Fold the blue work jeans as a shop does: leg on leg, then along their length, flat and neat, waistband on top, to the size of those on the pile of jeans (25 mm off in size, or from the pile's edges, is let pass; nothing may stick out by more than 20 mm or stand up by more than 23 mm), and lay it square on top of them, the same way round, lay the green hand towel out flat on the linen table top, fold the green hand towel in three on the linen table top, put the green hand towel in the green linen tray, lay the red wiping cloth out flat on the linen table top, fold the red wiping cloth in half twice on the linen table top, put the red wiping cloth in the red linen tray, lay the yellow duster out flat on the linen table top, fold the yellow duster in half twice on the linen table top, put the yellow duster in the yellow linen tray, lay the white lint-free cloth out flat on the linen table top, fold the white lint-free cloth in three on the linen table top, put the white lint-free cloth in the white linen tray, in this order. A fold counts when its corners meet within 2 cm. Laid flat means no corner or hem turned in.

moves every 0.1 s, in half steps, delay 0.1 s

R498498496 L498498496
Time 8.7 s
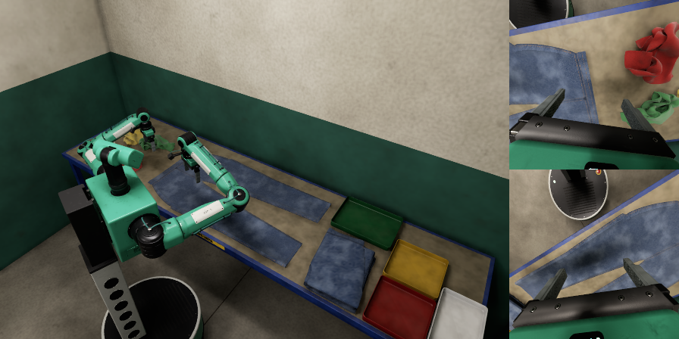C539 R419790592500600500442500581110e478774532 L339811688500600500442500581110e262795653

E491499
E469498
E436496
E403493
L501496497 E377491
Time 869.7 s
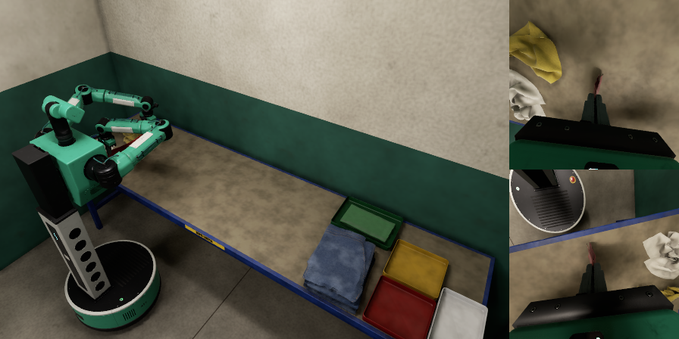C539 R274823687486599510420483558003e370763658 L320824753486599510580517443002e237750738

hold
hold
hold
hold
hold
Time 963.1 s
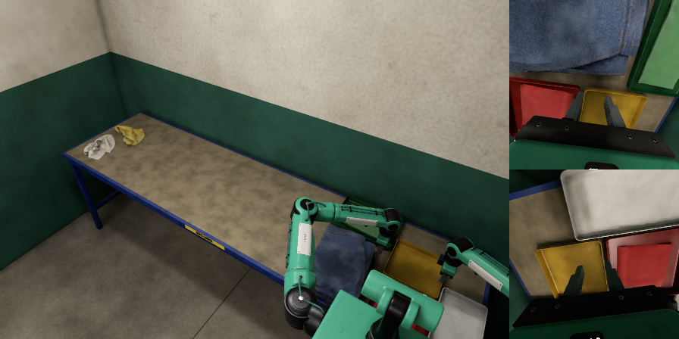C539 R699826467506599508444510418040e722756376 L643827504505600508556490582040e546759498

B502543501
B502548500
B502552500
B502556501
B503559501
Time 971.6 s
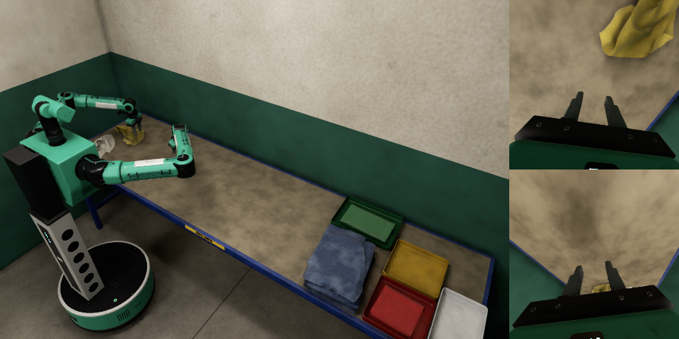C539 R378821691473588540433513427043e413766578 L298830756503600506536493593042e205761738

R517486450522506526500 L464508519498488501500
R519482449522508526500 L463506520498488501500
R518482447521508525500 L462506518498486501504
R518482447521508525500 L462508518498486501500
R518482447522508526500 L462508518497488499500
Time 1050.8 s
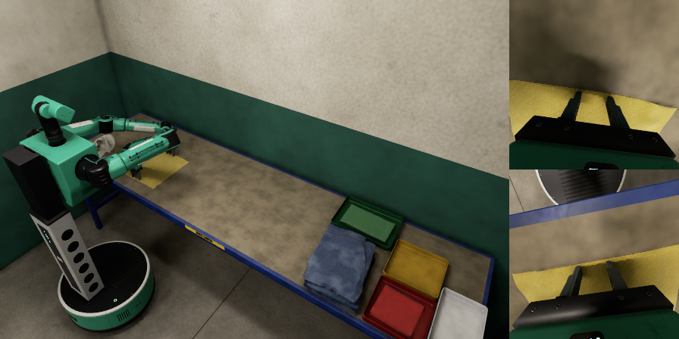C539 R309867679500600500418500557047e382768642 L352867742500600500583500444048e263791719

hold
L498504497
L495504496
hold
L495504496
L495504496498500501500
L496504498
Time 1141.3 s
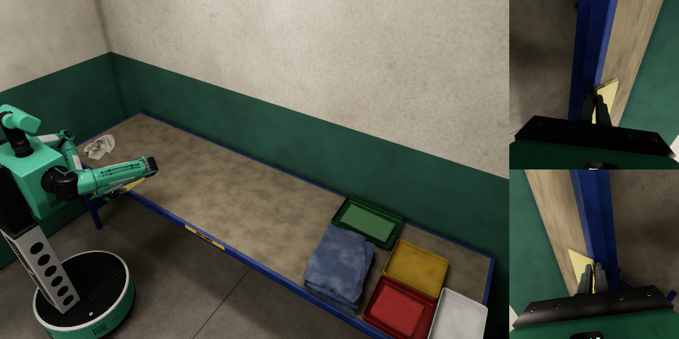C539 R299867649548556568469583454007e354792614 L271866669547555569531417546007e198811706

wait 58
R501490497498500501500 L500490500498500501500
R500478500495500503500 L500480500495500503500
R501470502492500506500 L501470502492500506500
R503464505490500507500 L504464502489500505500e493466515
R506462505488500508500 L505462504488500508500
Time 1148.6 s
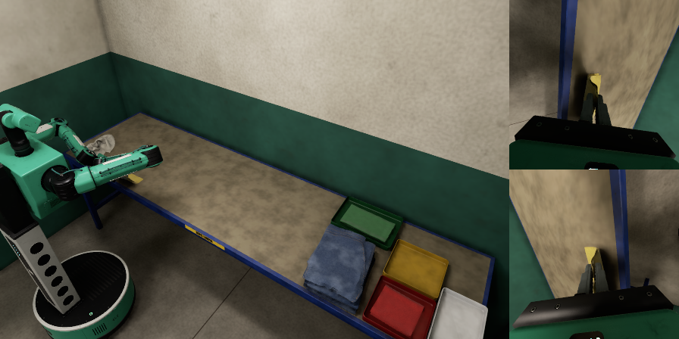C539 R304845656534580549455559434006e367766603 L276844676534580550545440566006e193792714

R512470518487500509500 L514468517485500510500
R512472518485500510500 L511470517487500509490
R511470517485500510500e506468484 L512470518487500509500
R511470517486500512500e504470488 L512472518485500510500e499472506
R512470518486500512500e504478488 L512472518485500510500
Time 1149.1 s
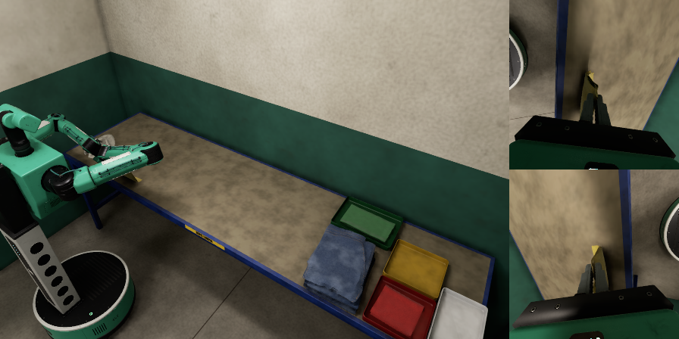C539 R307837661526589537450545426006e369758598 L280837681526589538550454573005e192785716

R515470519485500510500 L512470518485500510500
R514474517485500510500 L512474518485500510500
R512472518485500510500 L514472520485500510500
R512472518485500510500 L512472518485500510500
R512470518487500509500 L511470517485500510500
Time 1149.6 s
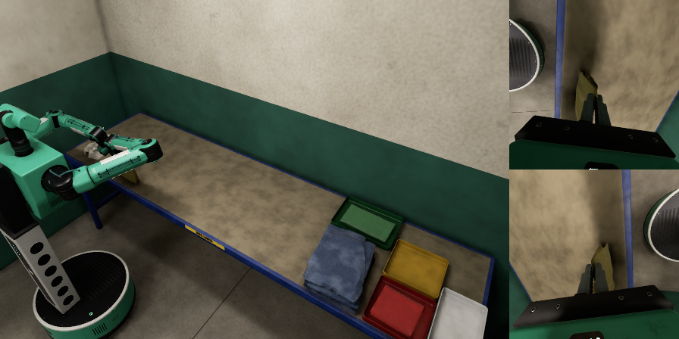C539 R311830667517596524446529421006e370752595 L283829686517595525554470579005e192779716

R511468517487500509500 L510468518487500509500
R507466514487500509500 L509466516488500508500
R506462513488500508500 L506464513488500508500
R506460508492500506500 L506462508490500507500
R506460505493500505500 L505460507492500506500
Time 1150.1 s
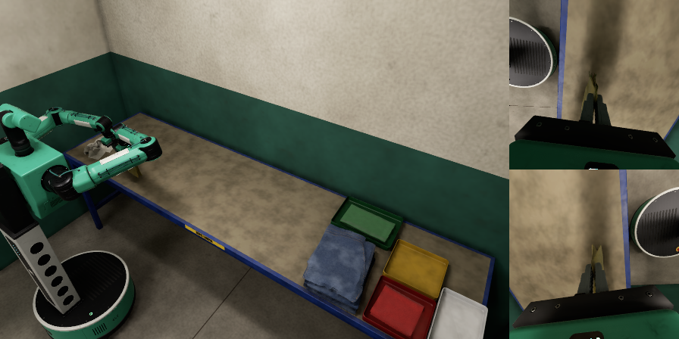C539 R314821672508599512444515418006e369750596 L286821691509599512556485581005e195775716

R505460504492500506500 L503460505492500506500
R503460505492500506500 L502460503492500506500
R501460504493500505500e492482506 L501458502493500505500
R498458501495500503500 L500458500495500503500
R498456497495502503500 L499458498496500505500
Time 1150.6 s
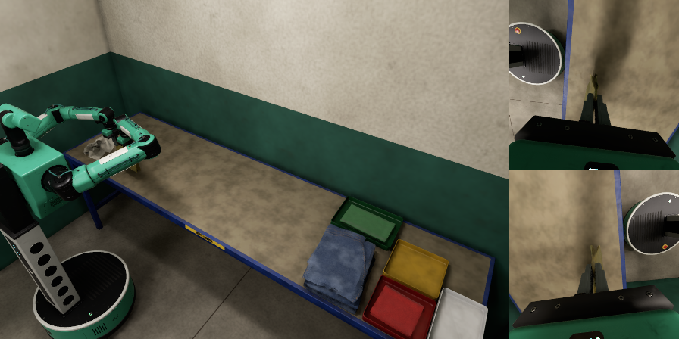C539 R316811674503600505444506418006e368746596 L287810693504600505557494582005e198770716

R498458497495502503500 L499456496495500503500
R498458497497500502500 L498458494497500502500
R498460497497500502500 L497460495497500502500
R497466495 L497466495e501452497
R497476495497500499500e495488503 L497476495497500502500e496450498
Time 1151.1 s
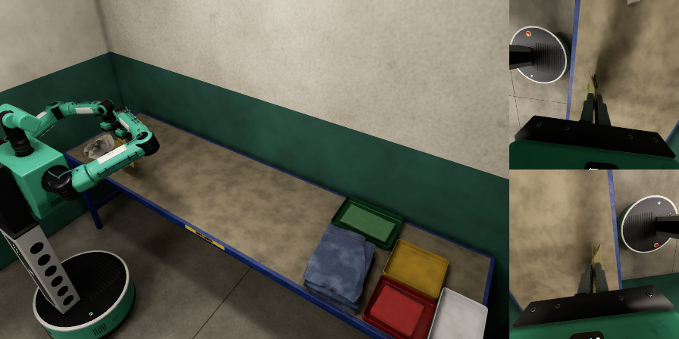C539 R315799673501600501443501418006e367742596 L287799692501600501557498582005e200765716

R498486497e495490503 L498484497
Re498496504
hold
R499498498
hold
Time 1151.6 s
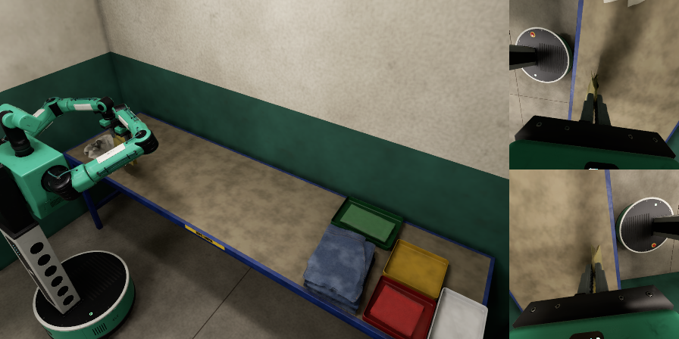C539 R315796673501600500443500418006e367739596 L287796692500600500557500582005e199758716

hold
hold
hold
hold
hold
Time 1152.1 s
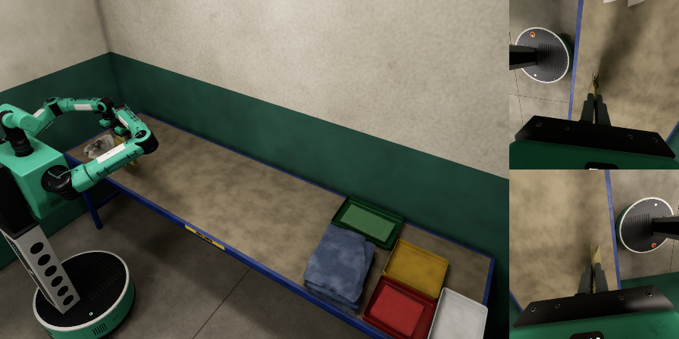C539 R315796673501600500443500418006e367739596 L287796692500600500557500582005e199759716

hold
hold
hold
hold
hold
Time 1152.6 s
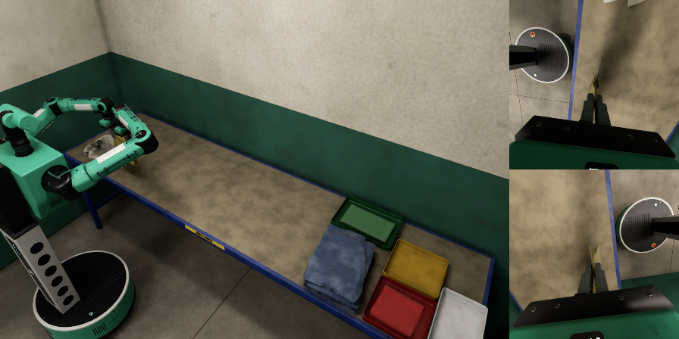C539 R315796673501600500443500418006e367739596 L287796692500600500557500582005e199759716

hold
hold
hold
B500497500
B501492500
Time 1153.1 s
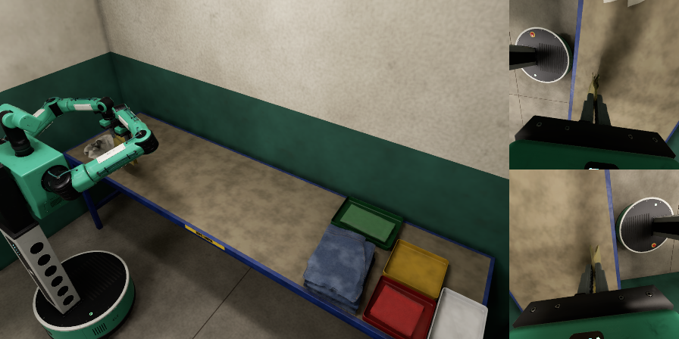C539 R315796673501600500443500418006e367739596 L287796692500600500557500582005e199759716

B502487500
B503481500
B504475500
B504471500
B505466500
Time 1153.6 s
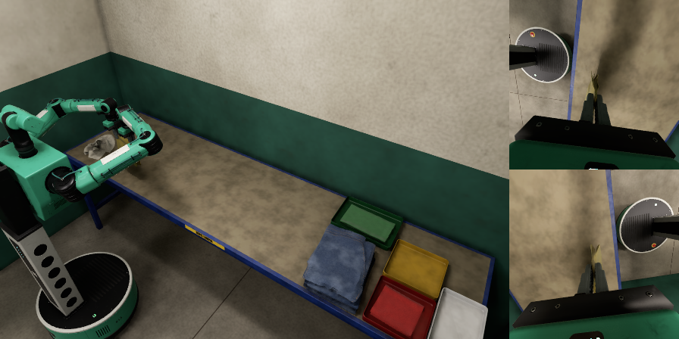C539 R322796669501600500443500418006e374739592 L294796688500600500557500582005e207759712

B506460500
B507455500
B507452500
B508447500
B509443500
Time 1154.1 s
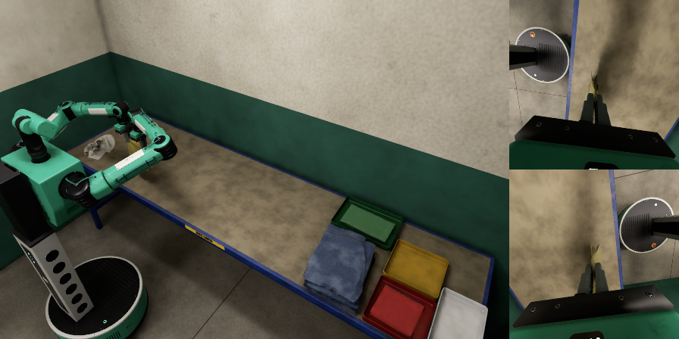C539 R343796660501600500443500418006e394739582 L315796679500600500557500582005e227759702

B509439500
B509437500
B510433500
B510432500
B511430500
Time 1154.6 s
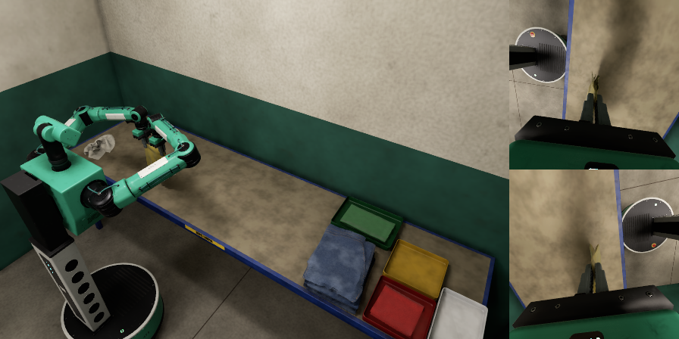C539 R373796645501600500443500418006e424739568 L345796664500600500557500582005e257759688

B511429500
B511426500
B511426500
B511427499
B511426499
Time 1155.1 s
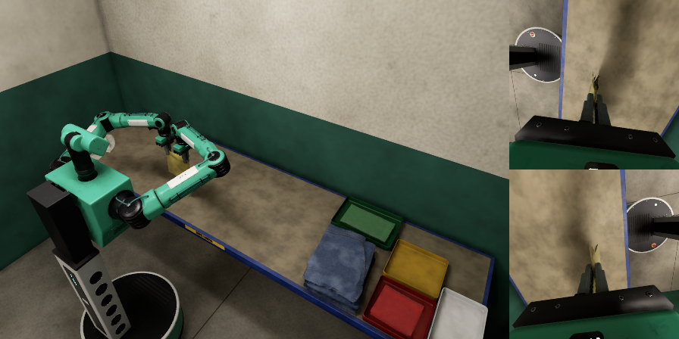C539 R408797628501600500443500418006e460739551 L380796647500600500557500582005e292759670

B511427500
B511428501
B510431500
B510432500
B510434500
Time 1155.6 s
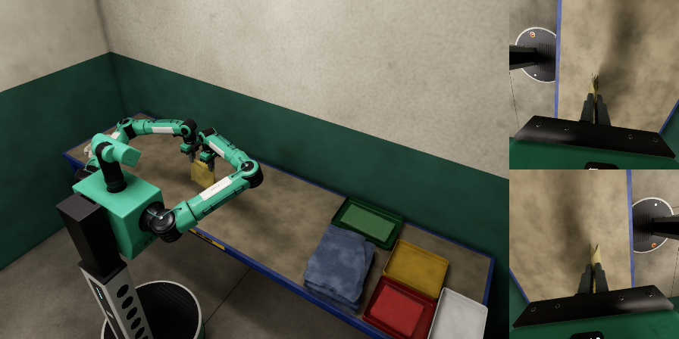C539 R444797610501600500443500418006e496739533 L417796629500600500557500582005e328759653

B510436500
B509440500
B508444500
B508447500
B507451500
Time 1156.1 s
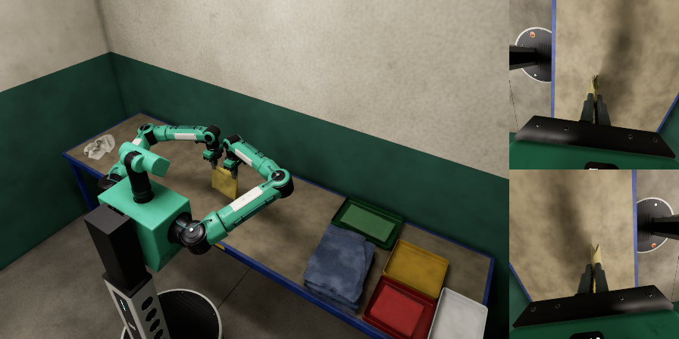C539 R475797596501600500443500418006e526739518 L447796615500600500557500582005e359759638

B507455500
B506460499
B505465500
B504471500
L493498500 B504475500
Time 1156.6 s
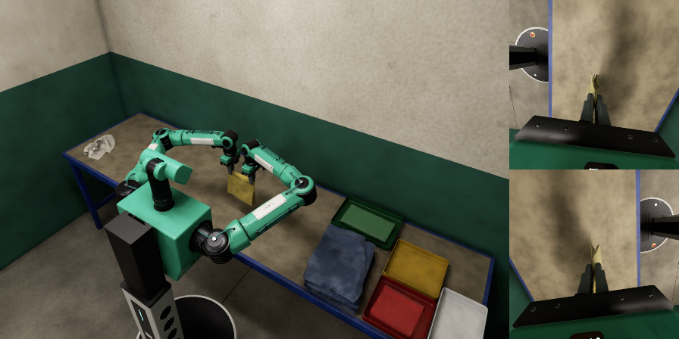C539 R497797585500600500443500418006e547739508 L469796604500600500557500582005e380759628

B503480500
B502487500
B501492500
hold
B501496500
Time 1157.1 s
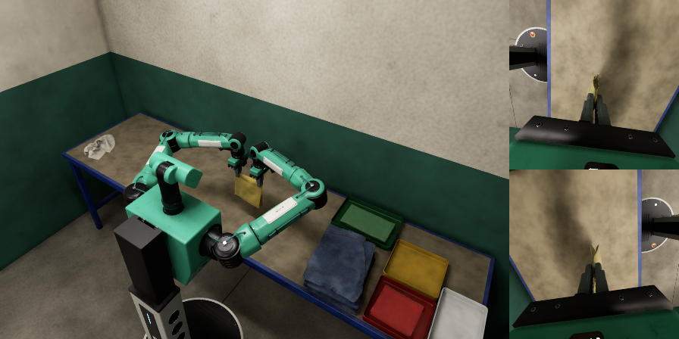C539 R505797581501600500443500418006e556739504 L477796600500600500557500582005e389759624

B502492500
B502486500
B503480500
B504474500
B504469500
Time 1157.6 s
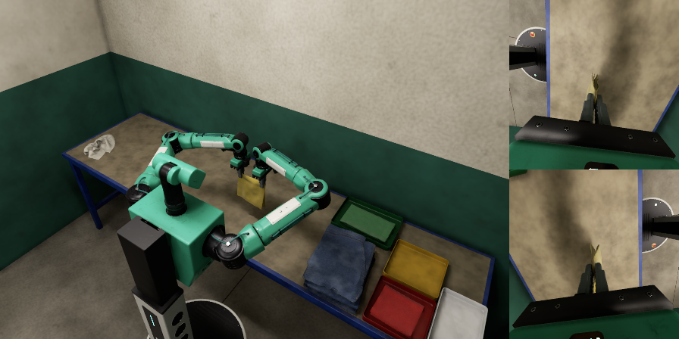C539 R510796579501600500443500418006e561739501 L482796598500600500557500582005e394759621

B505464500
B506460499
B507455499
B507450500
B508446500
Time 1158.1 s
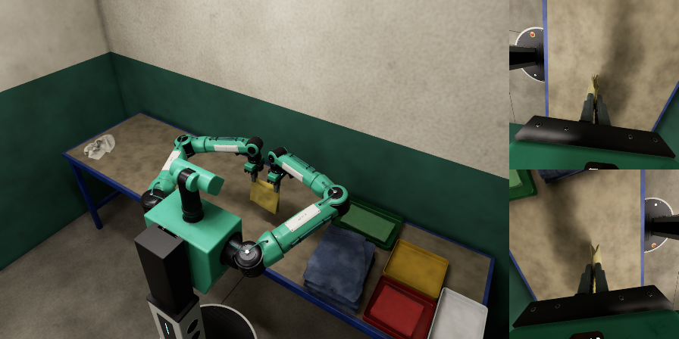C539 R528796570501600500443500418006e580739492 L500796589500600500557500582005e413759613

B508443499
B509438499
B510435499
B510434499
B510432499
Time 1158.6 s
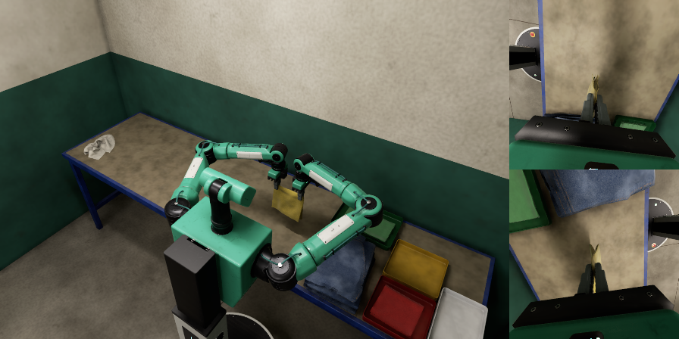C539 R557796555501600500443500418006e609739478 L530796574500600500557500582005e442759598

B510429500
B511428500
B511426499
B511426499
B511426499
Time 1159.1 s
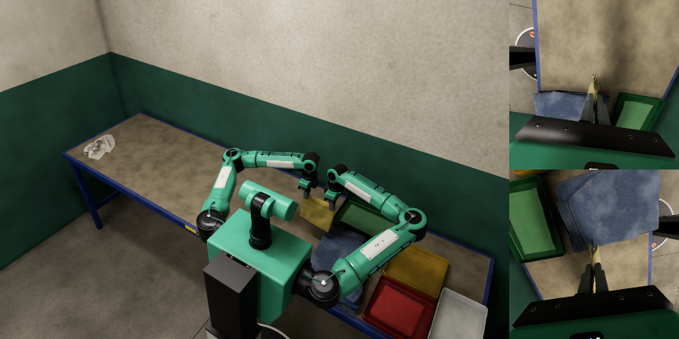C539 R593796538501600500442500418006e644739460 L565796557500600500557500582005e477759581

B511427499
B510427500
B510428500
B510430499
B510432499
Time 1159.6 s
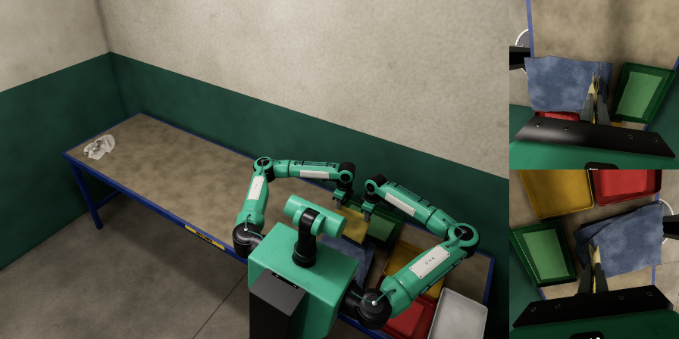C539 R629796520501600500442500418006e680739442 L601796539500600500557500582005e513759563

B510435499
B510437499
B509441500
B508444500
B507447499
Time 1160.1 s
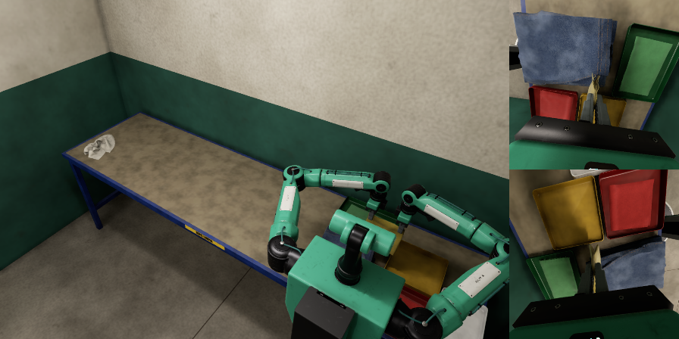C539 R661797504501600500442500419006e711739426 L633796523500600500558500582005e545759548

B507452499
B507457500
B506461500
B505466500
B504471500
